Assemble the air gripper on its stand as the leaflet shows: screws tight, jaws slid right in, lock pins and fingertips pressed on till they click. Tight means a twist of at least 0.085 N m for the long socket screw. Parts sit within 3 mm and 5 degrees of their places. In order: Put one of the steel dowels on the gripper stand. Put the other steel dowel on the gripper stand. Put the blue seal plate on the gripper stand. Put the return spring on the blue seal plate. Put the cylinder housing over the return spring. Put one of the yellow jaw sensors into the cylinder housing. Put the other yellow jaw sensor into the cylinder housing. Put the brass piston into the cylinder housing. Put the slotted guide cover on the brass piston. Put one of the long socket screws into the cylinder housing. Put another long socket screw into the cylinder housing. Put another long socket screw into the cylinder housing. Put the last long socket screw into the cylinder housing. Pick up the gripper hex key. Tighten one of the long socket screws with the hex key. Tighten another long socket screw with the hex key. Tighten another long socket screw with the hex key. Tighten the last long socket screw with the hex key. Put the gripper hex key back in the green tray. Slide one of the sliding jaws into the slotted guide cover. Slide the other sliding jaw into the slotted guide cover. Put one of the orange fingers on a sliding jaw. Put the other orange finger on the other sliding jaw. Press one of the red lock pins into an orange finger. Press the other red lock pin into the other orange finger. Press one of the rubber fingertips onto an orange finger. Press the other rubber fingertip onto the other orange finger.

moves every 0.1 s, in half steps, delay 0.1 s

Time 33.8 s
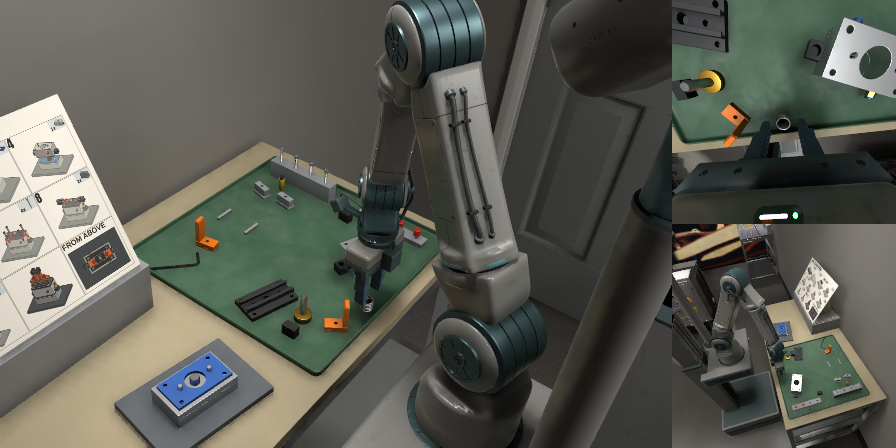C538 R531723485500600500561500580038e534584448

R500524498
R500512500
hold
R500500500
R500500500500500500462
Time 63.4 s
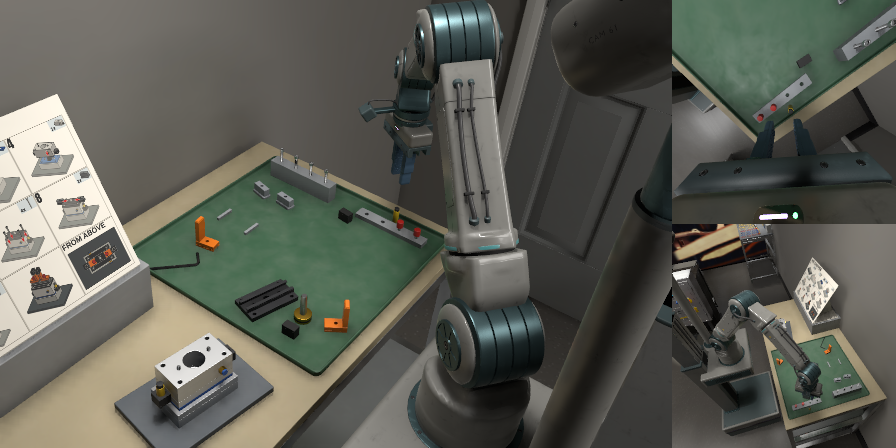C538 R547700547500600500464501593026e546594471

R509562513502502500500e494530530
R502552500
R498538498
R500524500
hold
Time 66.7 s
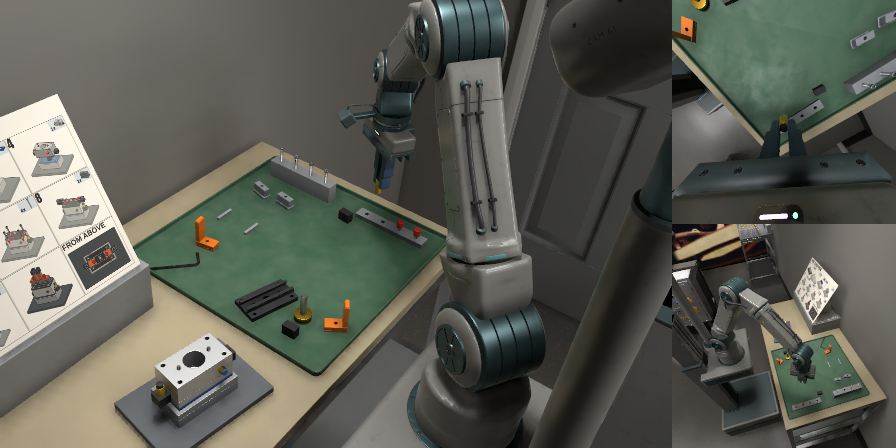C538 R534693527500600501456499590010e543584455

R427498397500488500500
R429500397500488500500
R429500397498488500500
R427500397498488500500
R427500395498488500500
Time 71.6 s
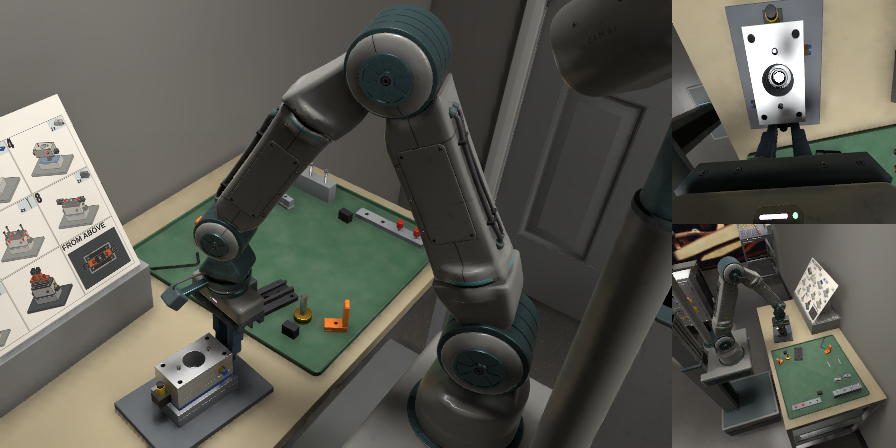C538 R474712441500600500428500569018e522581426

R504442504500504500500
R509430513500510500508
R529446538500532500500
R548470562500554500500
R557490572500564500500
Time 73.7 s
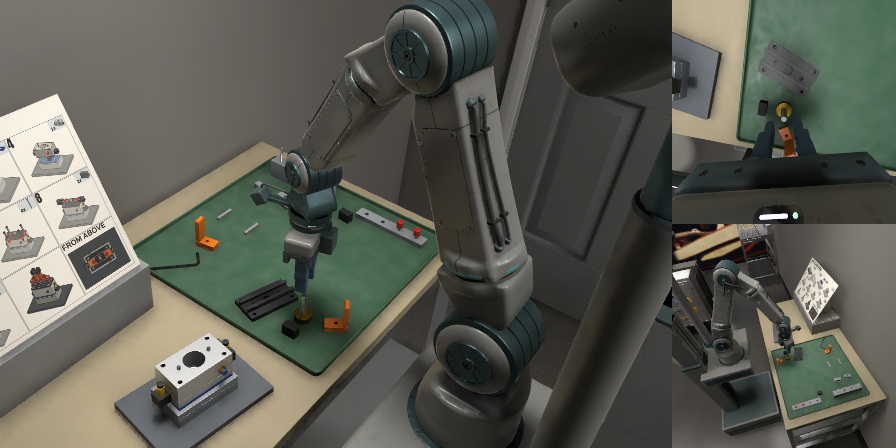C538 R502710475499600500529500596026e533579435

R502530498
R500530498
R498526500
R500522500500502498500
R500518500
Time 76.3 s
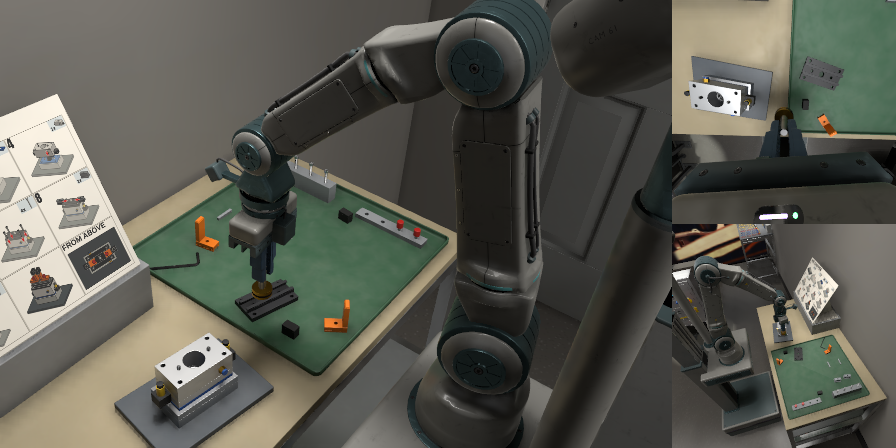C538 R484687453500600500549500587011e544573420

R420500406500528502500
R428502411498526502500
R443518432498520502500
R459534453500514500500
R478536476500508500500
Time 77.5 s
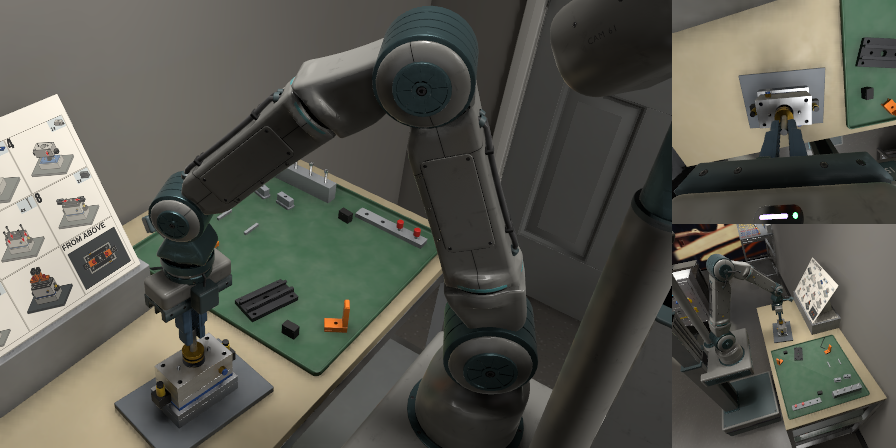C538 R463695429500600500569500572011e528578416

R502508502498500500500
R502510502
R500510500
R500508500
R500508500
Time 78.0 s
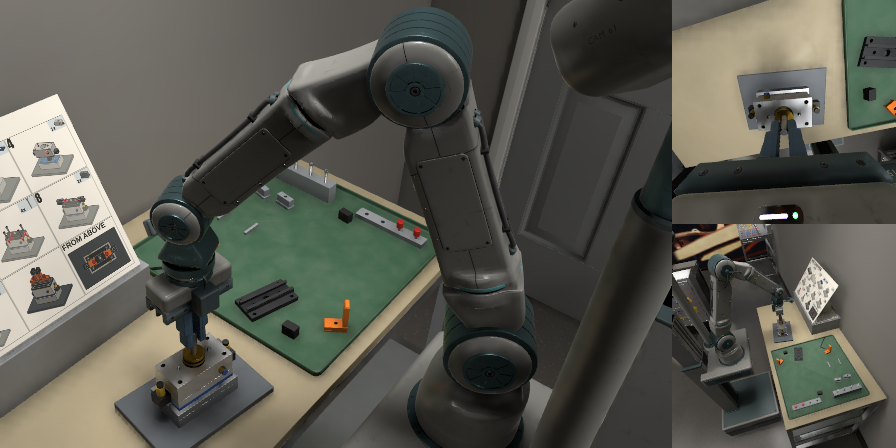C538 R463697429500600499569501572011e526578417

R500510500
R500510500
R500510500
R502508500
R502508500
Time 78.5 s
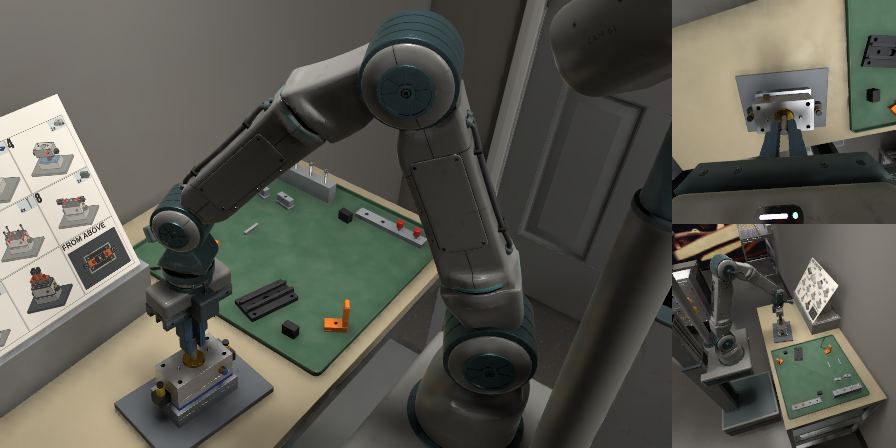C538 R463700429500600499569501572011e525579417

R500508500
R498510500
R500510500
R500510500
R500508500
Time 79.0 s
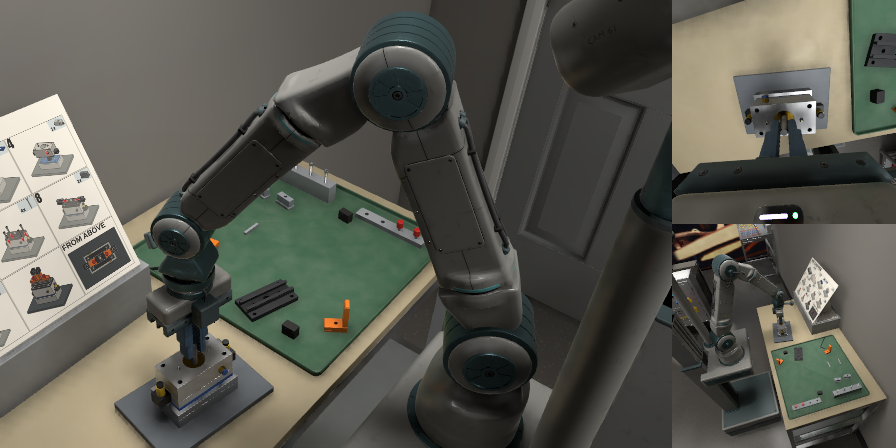C538 R463703429500600499569501572011e523580417

R500508500
hold
R502504500
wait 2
R500500500
hold
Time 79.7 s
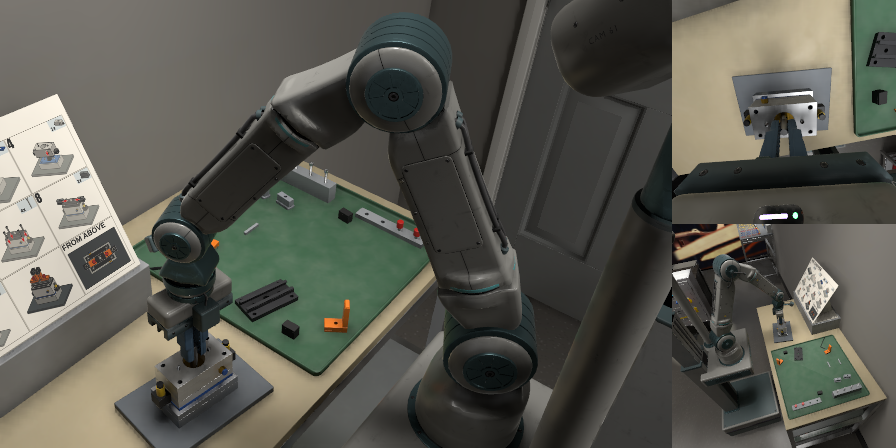C538 R463704429500600499569501572011e522580418

hold
hold
R500500500500500500514
R500500500500500500507
hold
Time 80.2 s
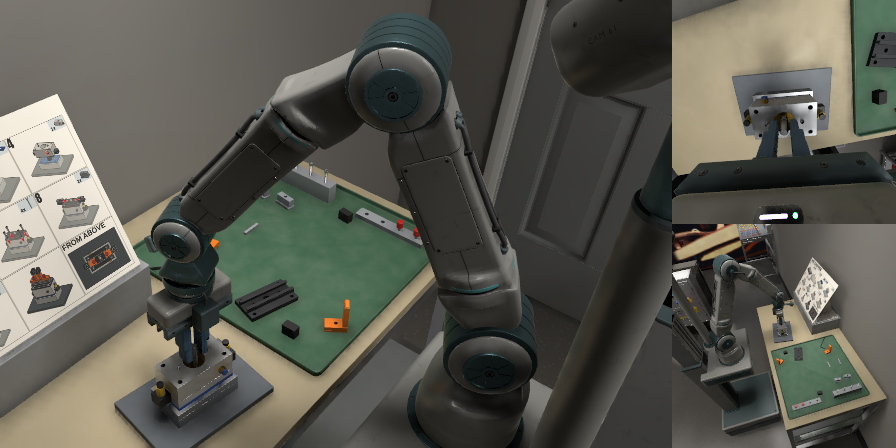C538 R463704429500600499569501572025e522580418

hold
R500494500
R500482500
R502466502
R504448506500496500500
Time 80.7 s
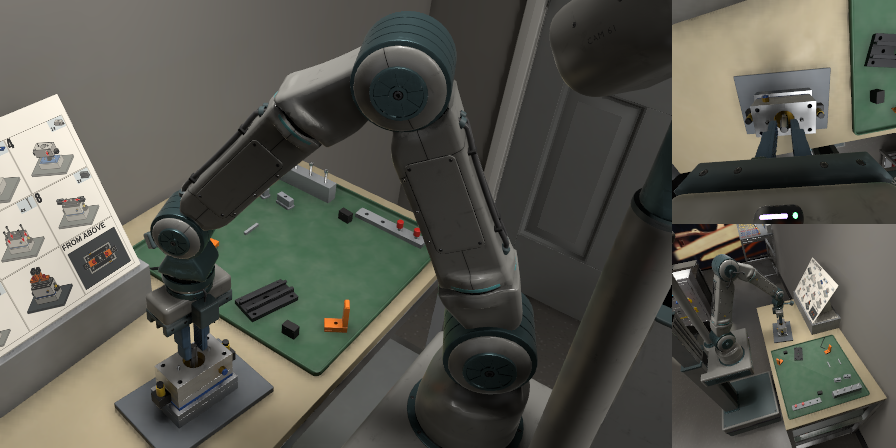C538 R463702429500600499569501572018e523580417

R507444521500486500523
R519462547500464500500
R529482570500446500500
R534494581500440500500
R534500581502440500500
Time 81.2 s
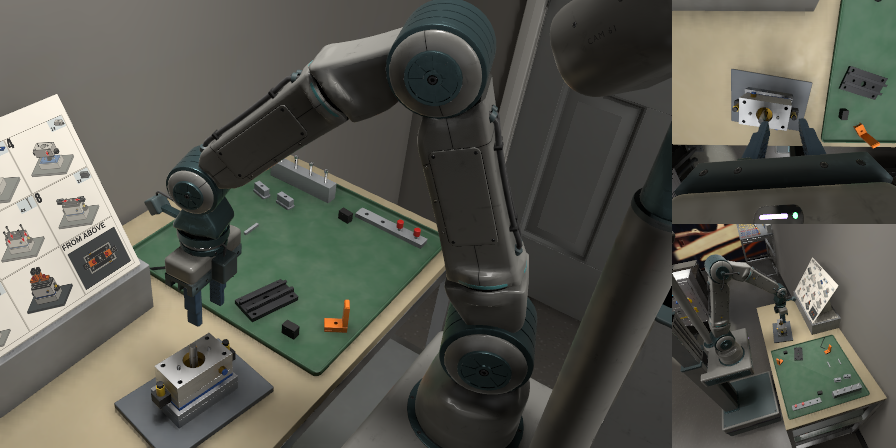C538 R468692441500600499544501590041e532576419

R532502580502438500500
R532502582502438500500
R532502582500440498500
R532502582500440498500
R532500584502438500500
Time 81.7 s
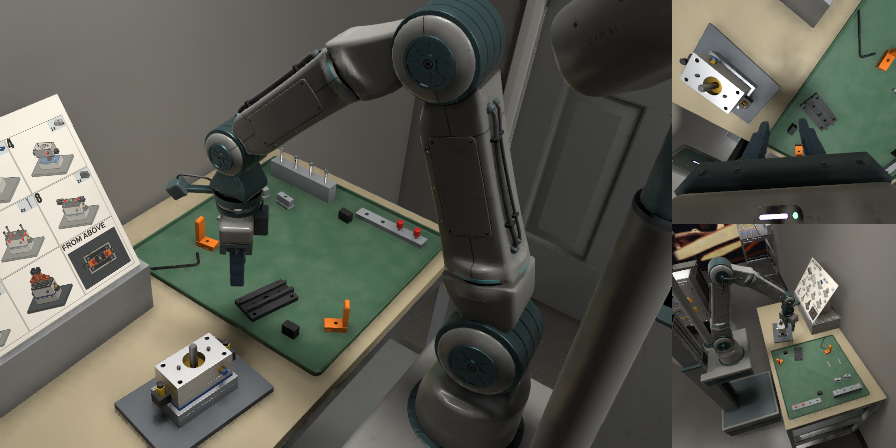C538 R477692463500600499489501599041e535577427

R532500582502440502500
R533508576500442500500
R528522564500452500500
R517542543502468500500
R509558521502484500500
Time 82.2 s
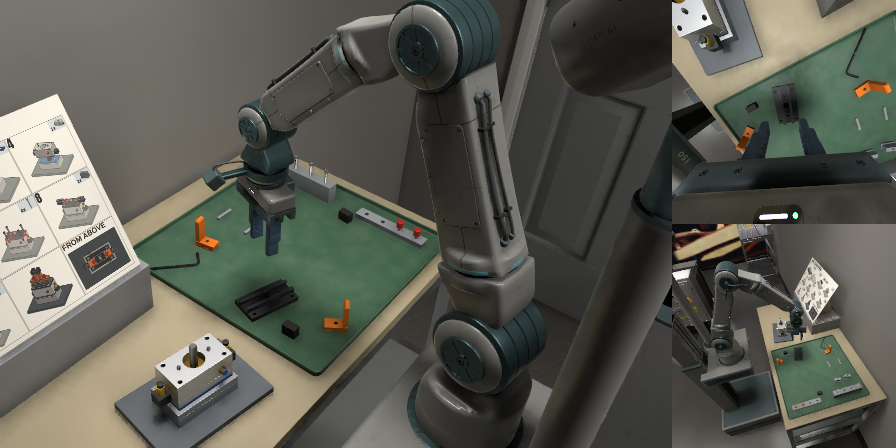C538 R485695483500600499442500581041e535579437

R502564506
R500564500500498500500
R500562498
R502556500
R502544500
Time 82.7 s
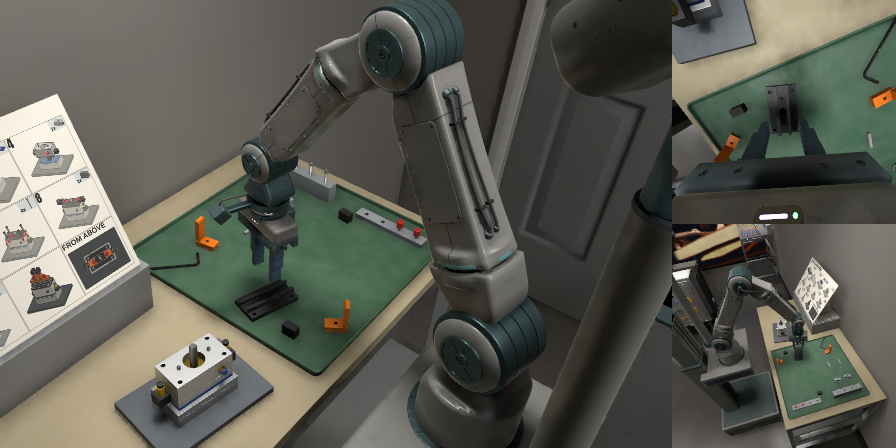C538 R486713484500600500438500578041e528585446

R502528498
R500512498
hold
hold
R502512500
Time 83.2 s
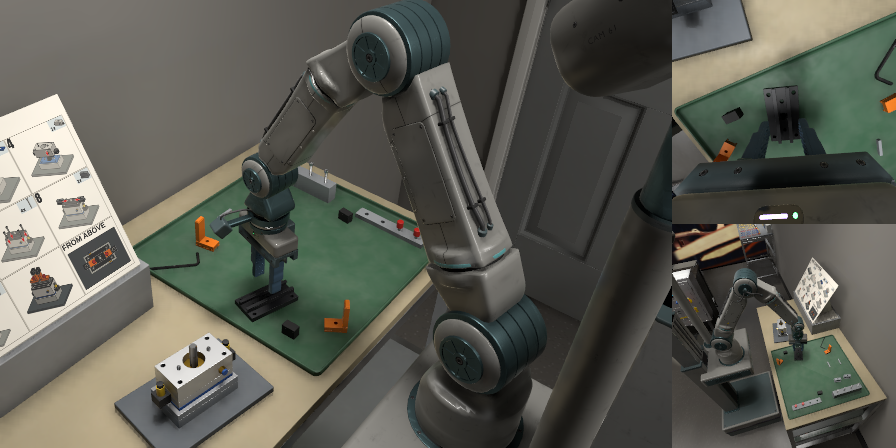C538 R486718484500600500438500578041e524588449

R502526500
R502532500
R502532500
R500528500
R500522498
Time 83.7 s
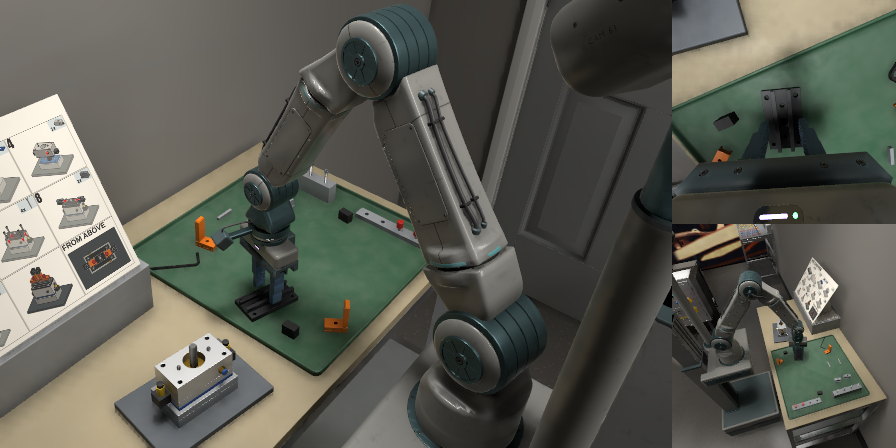C538 R486725484500600500438500578041e522591453

R500510500
hold
R500500500
R500500500500498500460
hold
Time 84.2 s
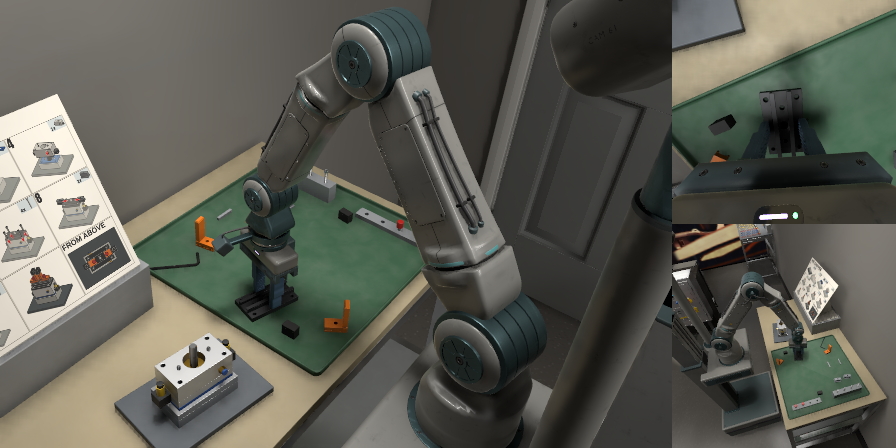C538 R486727484500600500438500578041e520593454

hold
hold
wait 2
R500482500
R500460500
R502426500
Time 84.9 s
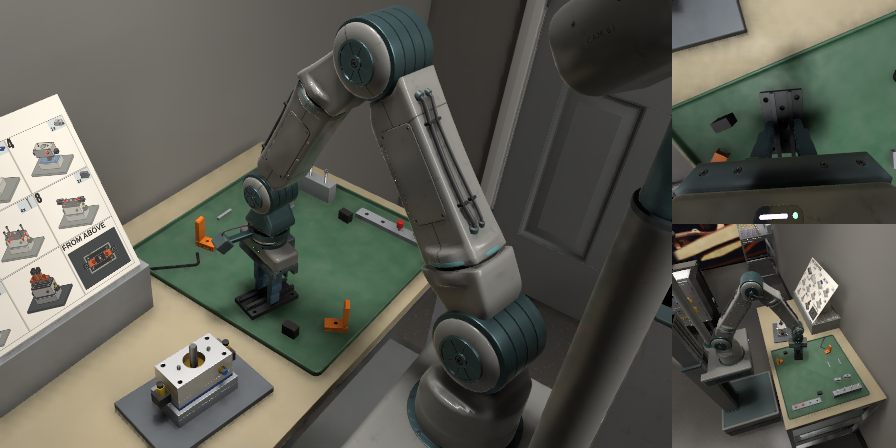C538 R486725484500600500437500578027e521592453

R502398500
R500384498
R497388492
R481414459500498500500
R464442419500494500500
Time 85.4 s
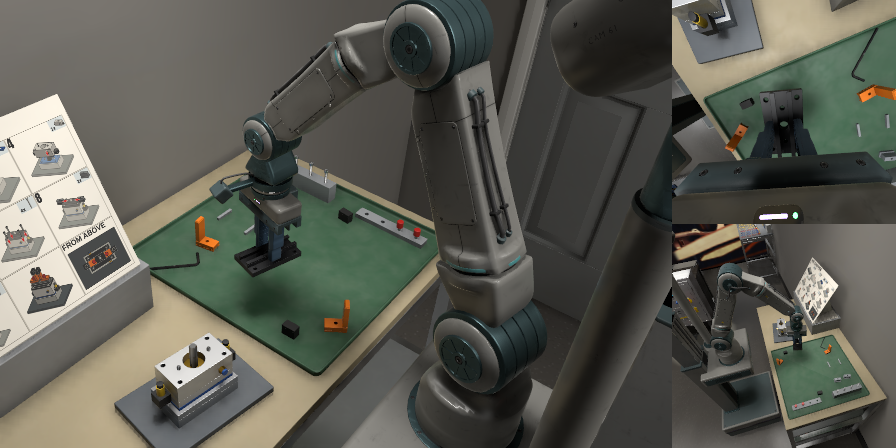C538 R486697483500600500437499578027e534580441

R455466395500492498500
R454480386500492500500
R452486384500492500500
R452484384498492500500
R456486387498492500500
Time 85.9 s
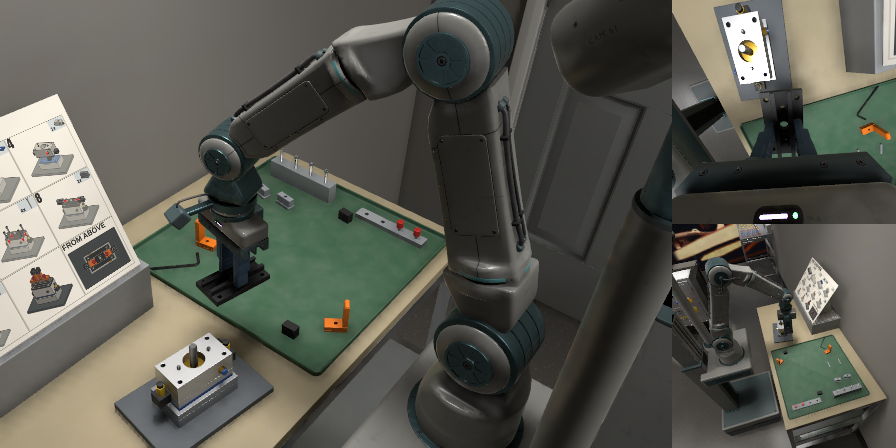C538 R473690453500600501432499573027e537576427

R459494393498494502500
R466510411500494500500
R474524436500496500500
R484528467
R497526488
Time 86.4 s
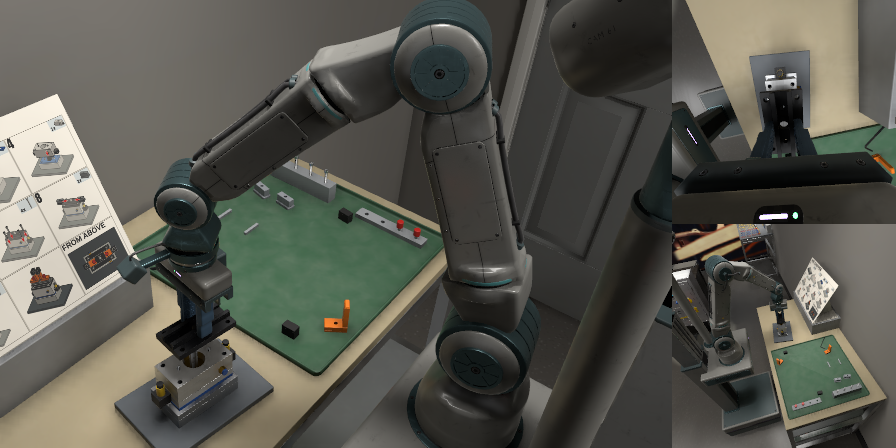C538 R464692430500600501428500569027e533577422

R500514498
hold
R500500502500498500500
hold
hold
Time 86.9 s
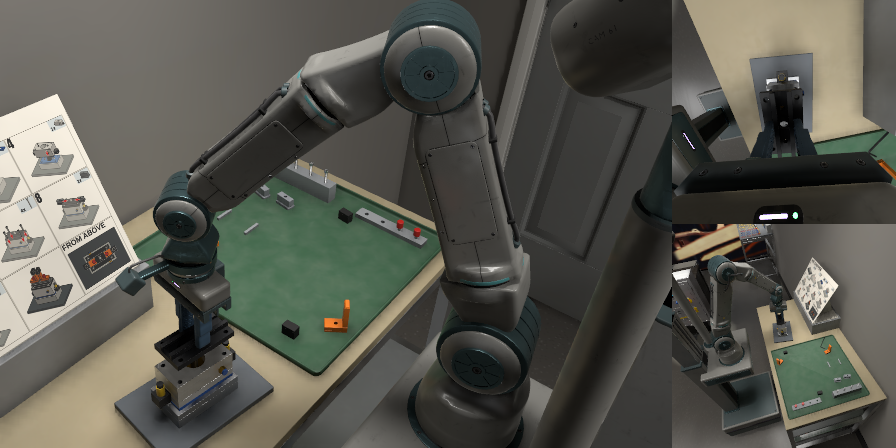C538 R464695429500600500428500569027e530578422

R498502500
R494504502498500500500
hold
hold
hold
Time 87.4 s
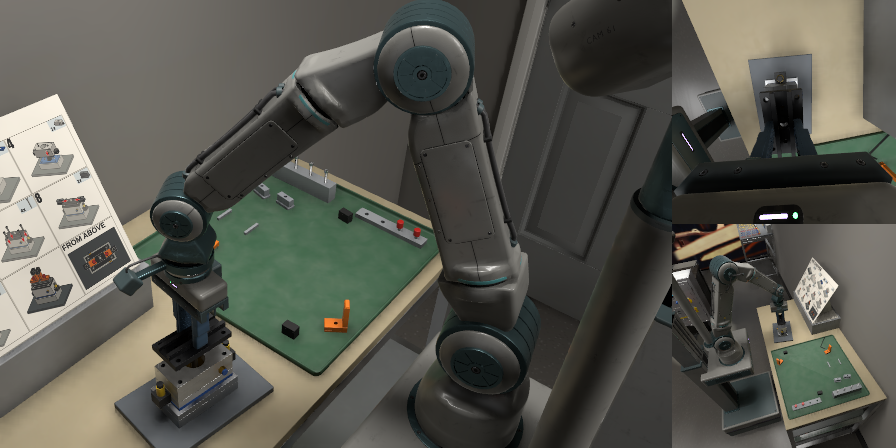C538 R463696430500600499428501569027e529578423

hold
R500500500
R500502498
R502504498
R502508498
R500510500502500500500
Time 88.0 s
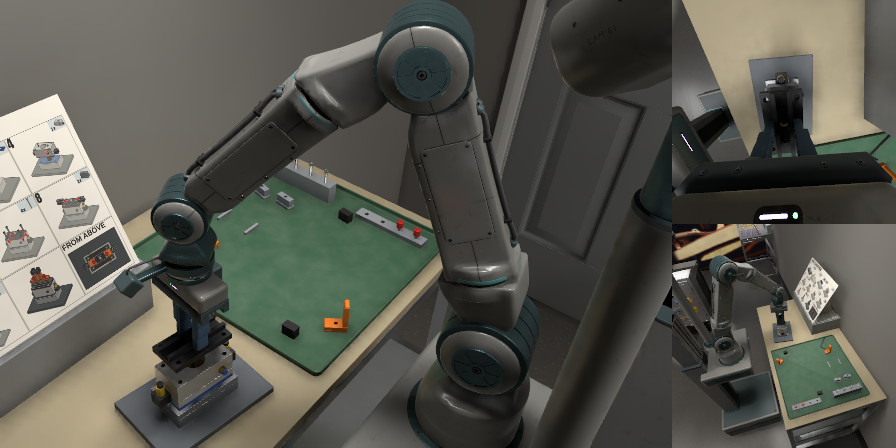C538 R463697429500600499427500569027e528578423

R500510500
R500508500500500500500
R500508500
R500510500
R500510500
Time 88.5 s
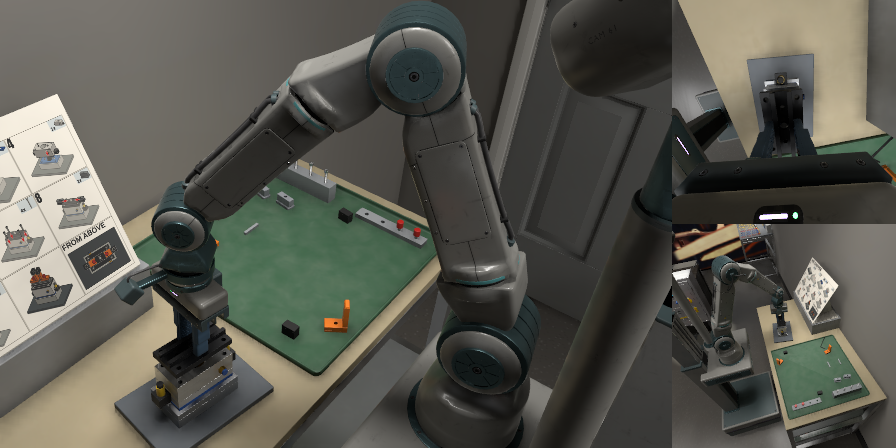C538 R463699429500600500427500569027e527579424

R502510500
R502510500
R500508500
R500508500
R500510500
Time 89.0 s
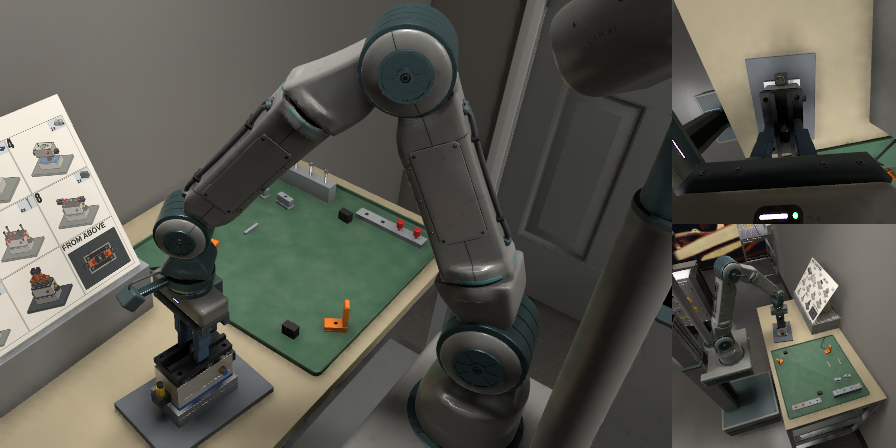C538 R463702429500600500427500569027e525580424

R500510500
R500508500
R500506500
hold
hold
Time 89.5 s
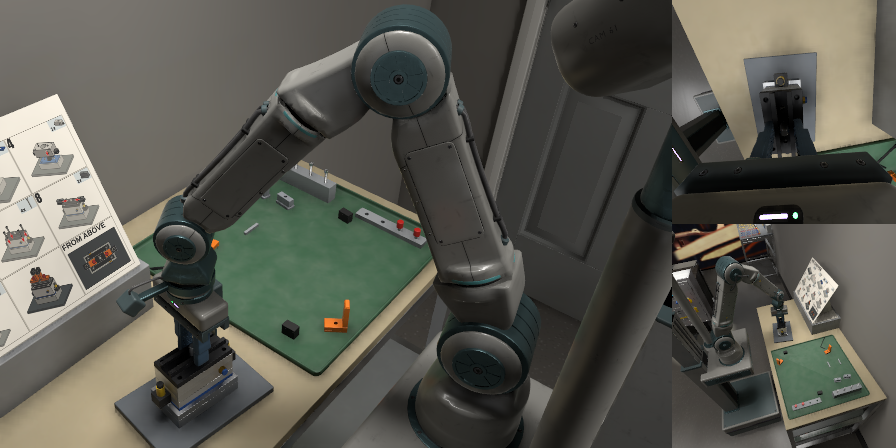C538 R463704429500600500427500569027e523581425

R500500500
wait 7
R500500500500500500515
R500500500500500500506
hold
hold
R500496500
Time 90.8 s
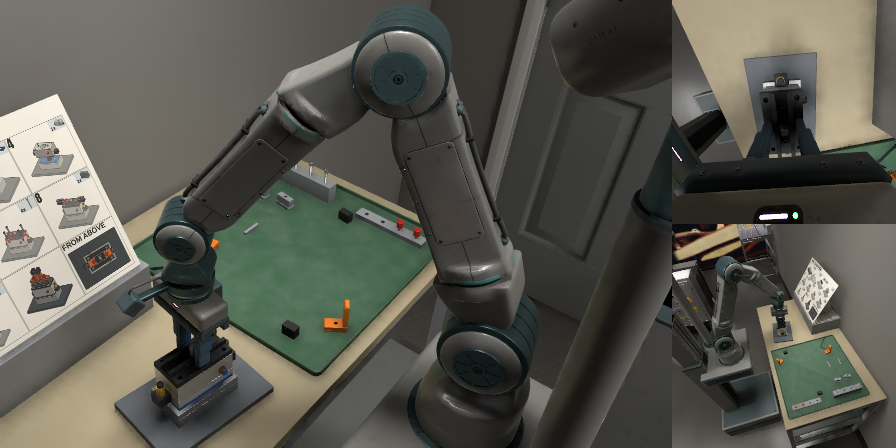C538 R463704429500600500427500569033e523581425

R502482500
R504466506500502500500
R510446527500506500500
R516438553500514500491
R528460588500522500500
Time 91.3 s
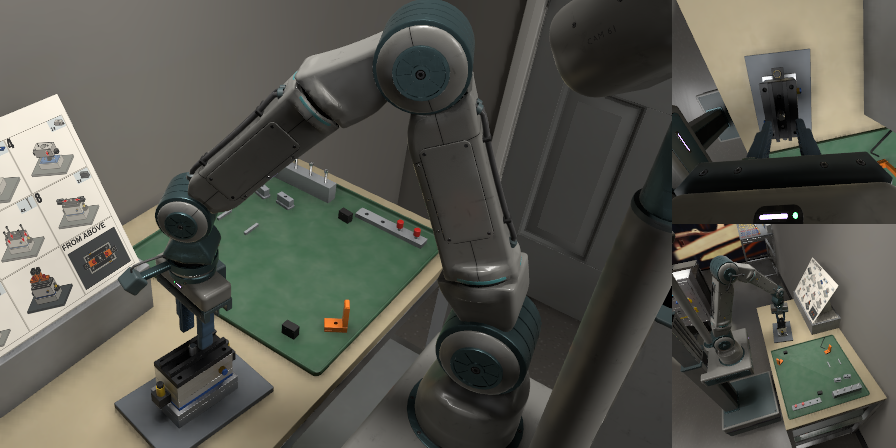C538 R465695433500600500430500571033e529578424

R536488613500530500500
R539500623500532500500
R541500623500532500500
R543498625500534500500
R543500625500534498500
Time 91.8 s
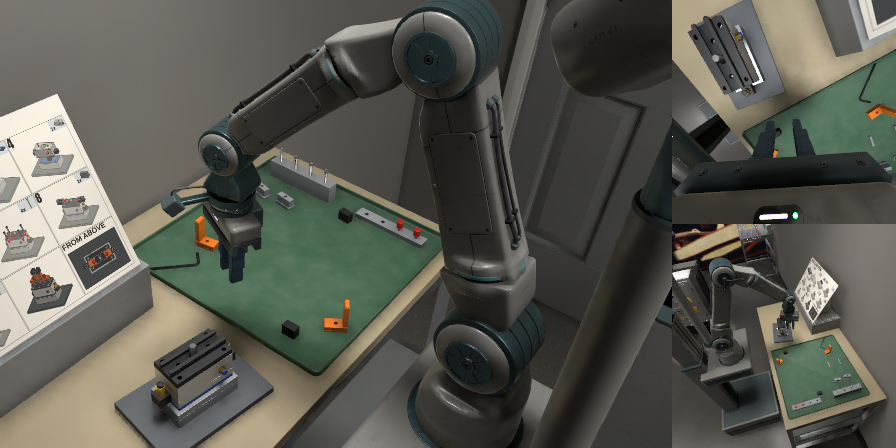C538 R475692464499600500453500588024e535577430

R541500625500532498500
R537500625502532500500
R539500623502532500500
R541502623500532500500
R544502621500534500500
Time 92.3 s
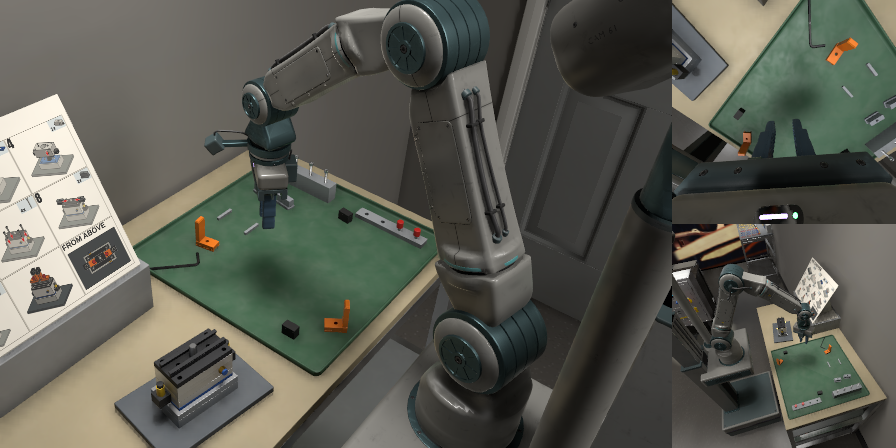C538 R486692498500600500482500598024e533581443

R546502622502534500500
R544498619502532500500
R542498621500532500500
R539498623500532500500
R537500623502534500500
